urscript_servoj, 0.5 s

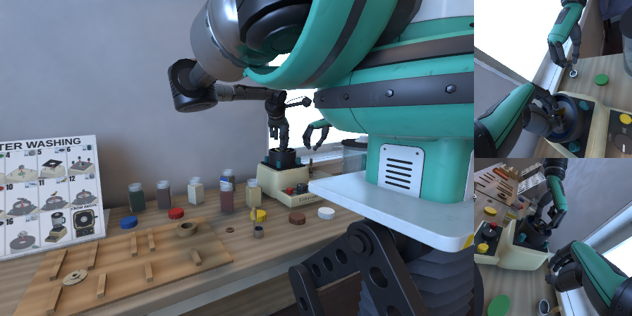R joints -61 139 14 77 -148 -45 -119, 539 -271 151, 12 24 -96, 42 87 26, 10, tips 15 35 124, 21 59 125, 4 60 125, -12 60 122, -27 62 109. L joints 77 13 -85 81 56 -56 32, 521 -115 165, 0 0 -100, -75 66 0, 15, tips 16 -32 124, 23 -63 125, 6 -61 124, -10 -40 63, -21 -39 57. Torso joints 336. Base. Camera -214 372 343, 90 -37 -24, -38 -92 -3
servoj([-1.0641, 2.4304, 0.2457, 1.3519, -2.5847, -0.7892, -2.0804]) # right
rq_move(230) # right
set_thumb([0.015, 0.035, 0.124]) # right
set_index([0.021, 0.059, 0.125]) # right
set_middle([0.004, 0.060, 0.125]) # right
set_ring([-0.012, 0.060, 0.122]) # right
set_little([-0.027, 0.062, 0.109]) # right
servoj([1.3387, 0.2282, -1.4889, 1.4204, 0.9760, -0.9780, 0.5627]) # left
rq_move(216) # left
set_thumb([0.016, -0.032, 0.124]) # left
set_index([0.023, -0.063, 0.125]) # left
set_middle([0.006, -0.061, 0.124]) # left
set_ring([-0.010, -0.040, 0.063]) # left
set_little([-0.021, -0.039, 0.057]) # left
set_torso([0.336])
set_base([0.000, 0.000, 0.0000])

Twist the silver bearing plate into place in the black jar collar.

servoj([-1.0651, 2.4311, 0.2458, 1.3506, -2.5846, -0.7898, -2.0798]) # right
rq_move(229) # right
set_middle([0.004, 0.059, 0.125]) # right
set_little([-0.027, 0.061, 0.109]) # right
servoj([1.3438, 0.2319, -1.4835, 1.4268, 0.9831, -0.9861, 0.5591]) # left
rq_move(192) # left
set_thumb([0.015, -0.027, 0.124]) # left
set_index([0.024, -0.067, 0.126]) # left
set_middle([0.007, -0.066, 0.126]) # left
set_ring([-0.010, -0.040, 0.066]) # left
set_little([-0.021, -0.039, 0.059]) # left
set_base([0.000, 0.000, -0.0003])
